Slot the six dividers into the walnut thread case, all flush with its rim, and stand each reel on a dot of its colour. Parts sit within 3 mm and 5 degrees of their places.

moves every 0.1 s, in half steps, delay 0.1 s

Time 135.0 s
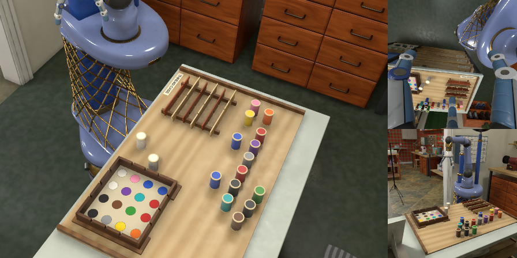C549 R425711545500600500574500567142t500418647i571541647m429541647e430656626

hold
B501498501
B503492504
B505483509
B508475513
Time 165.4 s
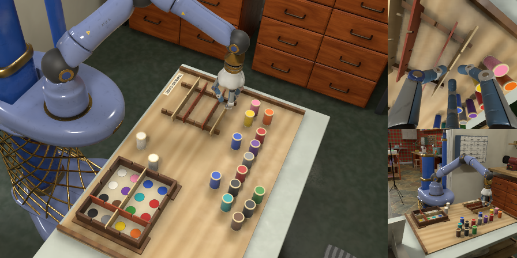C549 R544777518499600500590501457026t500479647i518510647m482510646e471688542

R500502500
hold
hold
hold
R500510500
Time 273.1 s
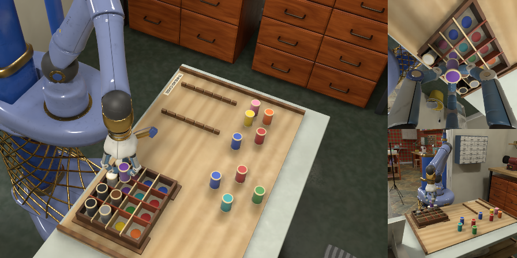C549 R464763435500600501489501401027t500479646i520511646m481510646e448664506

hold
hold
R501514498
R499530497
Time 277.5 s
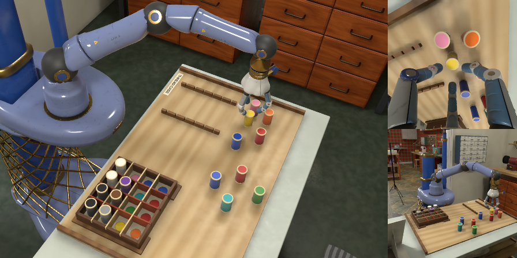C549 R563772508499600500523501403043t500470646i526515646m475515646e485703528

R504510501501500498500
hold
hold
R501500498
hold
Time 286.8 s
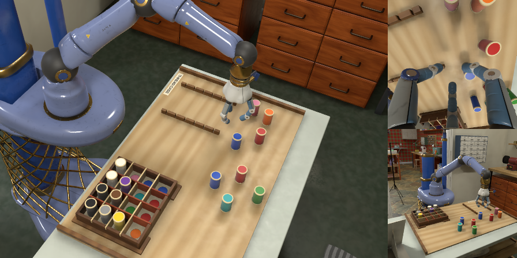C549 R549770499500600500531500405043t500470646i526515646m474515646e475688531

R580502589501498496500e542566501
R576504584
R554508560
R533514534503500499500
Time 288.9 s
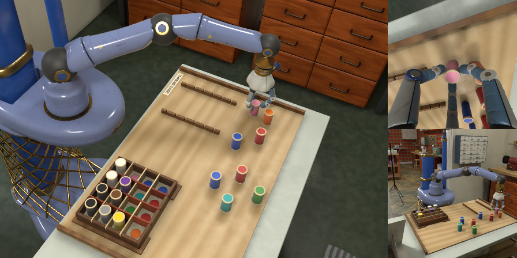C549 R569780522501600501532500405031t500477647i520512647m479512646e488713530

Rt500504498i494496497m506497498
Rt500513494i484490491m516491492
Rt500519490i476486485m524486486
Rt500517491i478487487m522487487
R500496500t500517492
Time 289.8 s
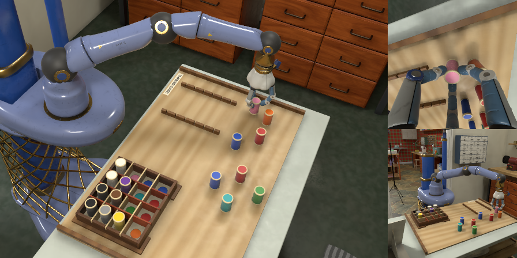C549 R569775522501600500532500405027t500479645i518511645m481512646e488710529

R468426477500502500500
R438444452500504500500t500517492i479488488e447406533
R414466436500506500500e436404534
R402486426499510502500t500516492m521487488
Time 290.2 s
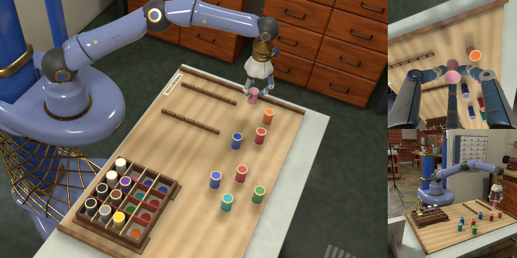C549 R563762517501600501530500405027t500479646i518511645m481512646e482699532

R401496423499512502500
R400498421499512502500
R398500420499514504500
R398502420497516503500e451452490
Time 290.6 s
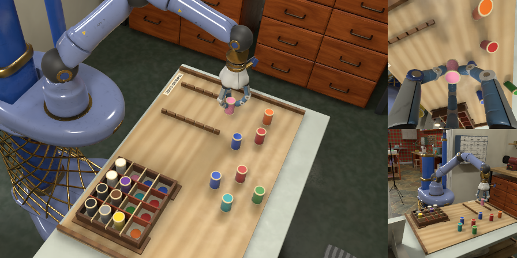C549 R541760500502600501522501403027t500479646i518511645m480511646e468681533

R400500421497518501500e456458488
R400498419499518502500
R402498419499518504500
R400498419499516504500
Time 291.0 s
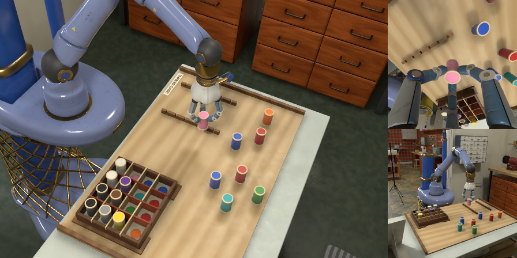C549 R516760481502600501508501400027t500479646i518511645m480511646e455668528

R402498421499516502500
R397498422499516502500e465476472
R397500422499514502500
R401502423499512502500
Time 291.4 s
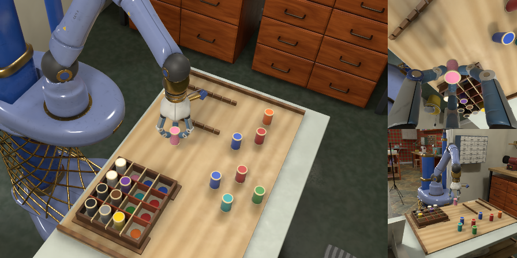C549 R497760466501600501498501400027t500479646i518511645m480511646e448664522

R403504424499510504500
R409506430497508501500
R434510451497506501500
R461512470
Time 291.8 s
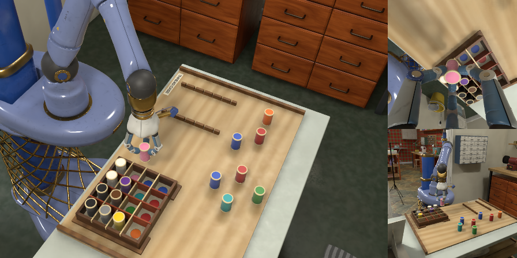C549 R476761451501600501490501400027t500479646i518511645m480511646e442660514

R484512484
R496508494
R499504497
R498502499
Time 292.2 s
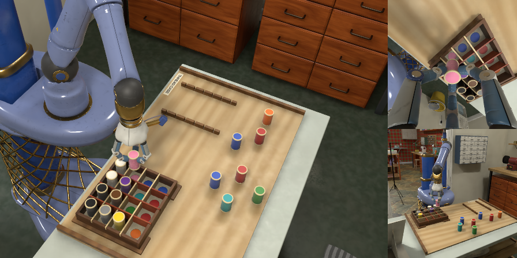C549 R471763446501600500489500401027t500479646i518511645m480511646e443661512

hold
hold
R500514500
R501530498501500503500
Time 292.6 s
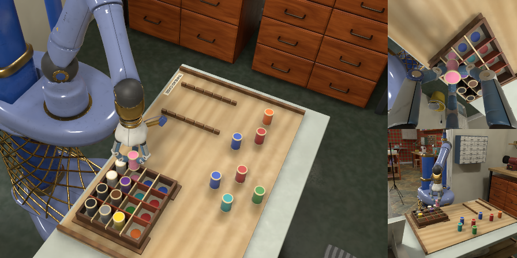C549 R470763446501600500489500401027t500479646i518511645m480511646e443661512

R501542498
R500548500
R497544501e530516493
R499536502
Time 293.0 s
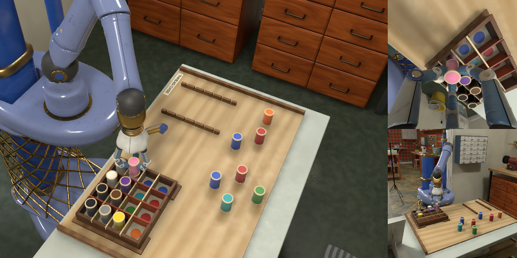C549 R471772446499600501489501401027t500479646i518511645m480511646e449664510

R501528503
R500520500t500512494i484491492m517490491
R501510498t500504499i494497498m506497498
R499506497t500499500i501500500m499500500
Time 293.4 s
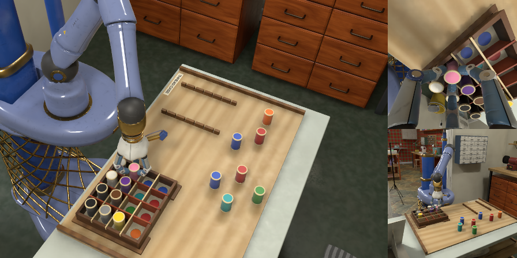C549 R471779447499600501489501401027t500479646i518511645m480511646e453666509

Rt500499500i501501500m499501500
Rt500499500i501501500m499501500
Rt500498500i501501500m498501500
Rt500495500i504502500m496502500
Rt500495500i505503500m496502500
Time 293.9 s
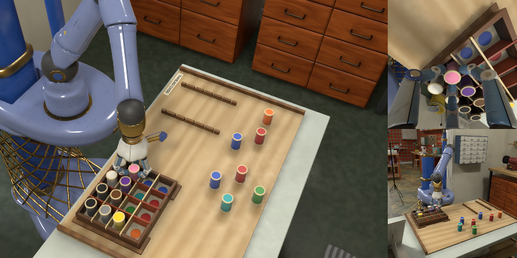C549 R470779446499600501489501401033t500476646i520512646m478513646e454667508

hold
R500498500t500498500
R500492500
R498484499
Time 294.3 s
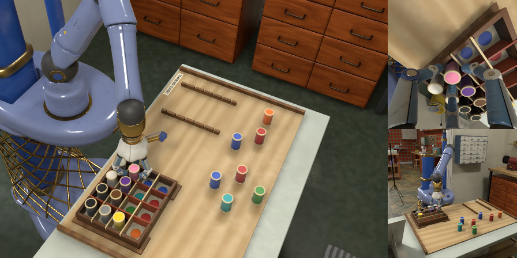C549 R470779446499600501489501401042t500471646i525515646m474514646e454666508

R498472499
R507464498
R542464495
R581468491499500497500i501500501
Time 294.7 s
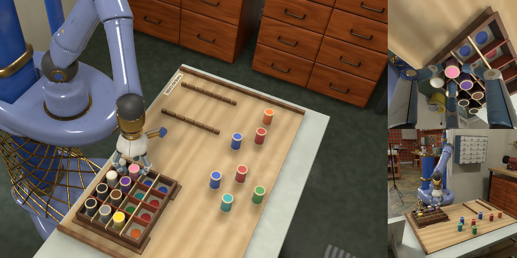C549 R471774446500600500489500401043t500470646i525515646m474515646e451665510

R608482485497500495500
R618494480496500492500
R620500481497500491500e559546492
R621500483496500488500
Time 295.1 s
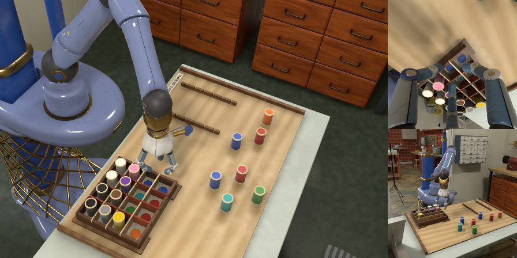C549 R492769443502600499489499401044t500470646i526515647m474515646e460670510

R621500483494500487500
R622500481494500485500
R619502482494500485500
R616504481492500487500
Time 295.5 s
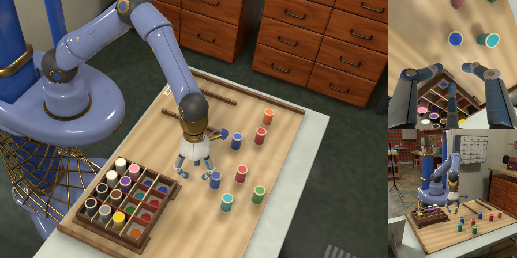C549 R522769438510599495488496401044t500470646i526515647m474515646e473684505

R620502481492500487500
R622504481494500487500
R614504481496500488500
R602506483497500491500
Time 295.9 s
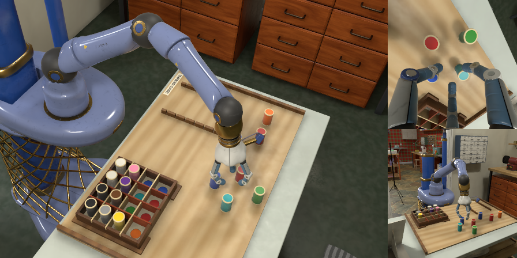C549 R545770434516598490488492401044t500470646i526515647m474515646e481695499

R576508487
R545510492
R521508494499498496500
R508508496
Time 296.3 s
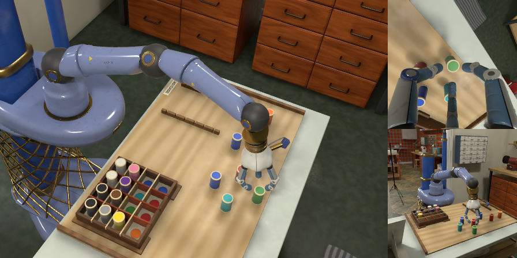C549 R562771432519598489488491401044t500470646i526515647m474515646e485710488

hold
hold
R501500498
hold
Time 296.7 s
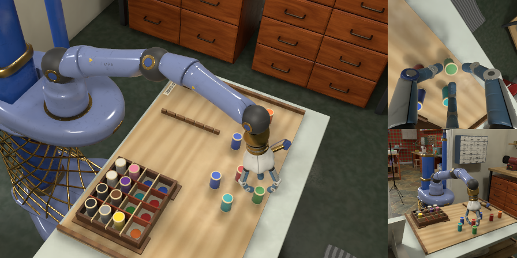C549 R563773431521597489488491401044t500470646i526515647m474515646e485711487

hold
hold
R501512498
R503524497501500498500
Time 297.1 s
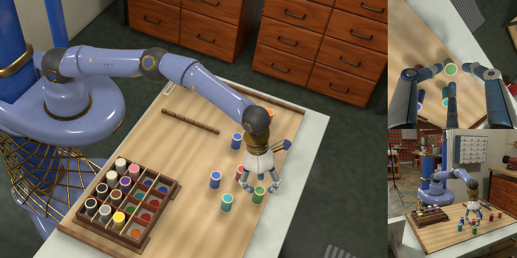C549 R563773431521597489488491401044t500470646i526515647m474515646e485711487

R503530499
R500530500t500502501i497498500m502499501
R500524500t500504501i495497500m504498501
R500514500t500504500i495497499m504498500
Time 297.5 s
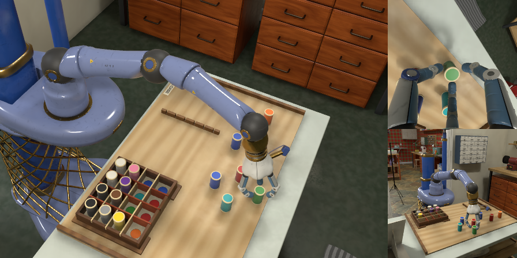C549 R564780431522597489488492401039t500472647i524514647m476514647e486713487

Rt500506500i495497500m505497500
Rt500503499i496498499m504498499
Rt500511496i486492494m514492494
Rt500518491i478487487m522487487
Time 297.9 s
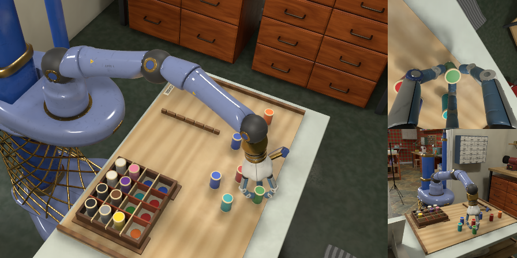C549 R564781431522597489488492401030t500477646i519511646m480511646e486713488

Rt500518492i478488487m523487487
Rt500517492i480489488m522488487
Rm522487487
Rt500517492i480488488
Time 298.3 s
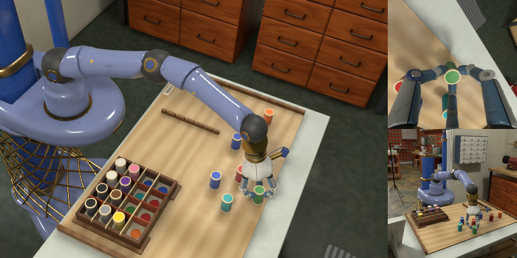C549 R564780431522597489488492401027t500478646i518510645m481511646e486713488

R500498500i479488488
R500484500
R499466497
R498440499
R492420499e490478499
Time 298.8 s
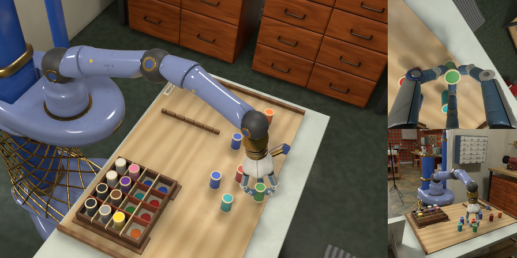C549 R563773431522597489488492401027t500478646i518510645m481511646e485711487

R458422494
R418442488499500502500
R393470486501500503500
R381492484503500505500
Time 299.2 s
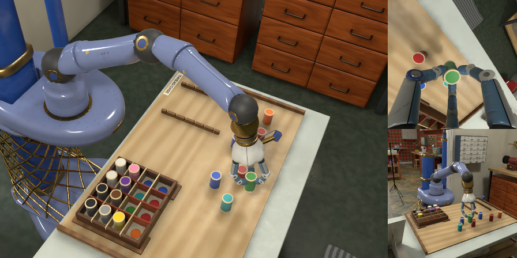C549 R551761429522597489488492401027t500478646i518510645m481511646e482700492

R375498482502500507500
R375498482502500507500
R374500480504502508500e459452510
R380502482504502508500
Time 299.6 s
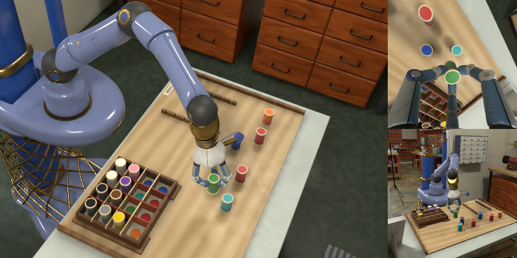C549 R524760425520598491488493401027t500478646i518510645m480511646e471683499

R380500482503500509500
R377496483
R375498484502500507500
R377500485502500507500
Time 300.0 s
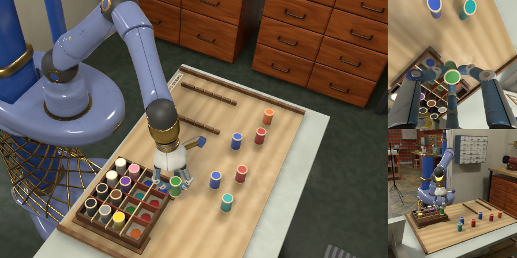C549 R498760422516598492488494401027t500478646i518510645m480511646e462673499

R384504483502500507500i480489489m522486487e465478491
R394508484503500505500e472486489
R422510487
R456512492
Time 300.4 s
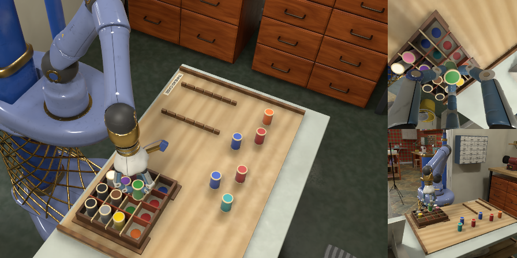C549 R474761419513599494488495401027t500478646i518510645m480510646e452668497

R482512496
R494510498
hold
hold
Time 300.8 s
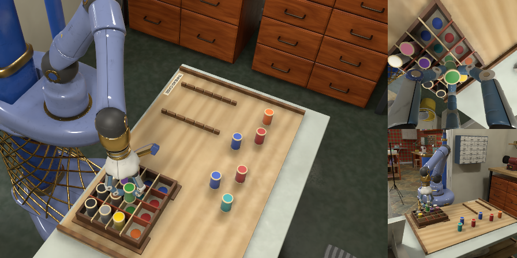C549 R470763418512599494488495401027t500478646i518510645m480510646e451667495

R500500500
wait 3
R498514499500504500500
R496530499499506497500
R498542499499506496500
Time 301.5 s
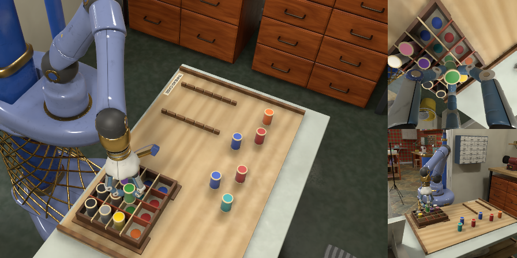C549 R470765418512599494487495401027t500478646i518510645m480510646e452668495

R497548501499506497500
R498546499
R499538497
R498528499
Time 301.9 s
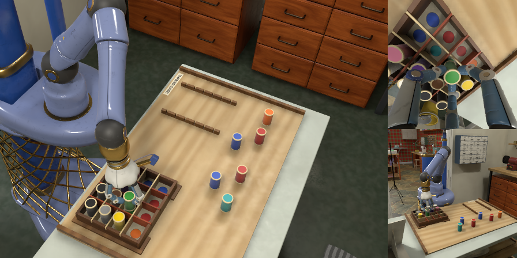C549 R470775418514599493483495402027t500478646i518510645m480510646e454670492

R499518502t500514494i485491493m517489491
R500512500t500505498i495497498m506496497
R501506498t500499500i501500500m499500500
Rt500499500i501501500m499501500
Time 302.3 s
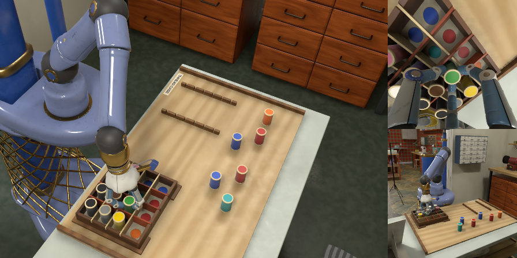C549 R469779418514599493483495402028t500477646i518510646m480511646e456672490

Rt500498500i501501500m499501500
R502502501t500498500i501501500m498501500
Rt500497500i502501500m497501500
hold
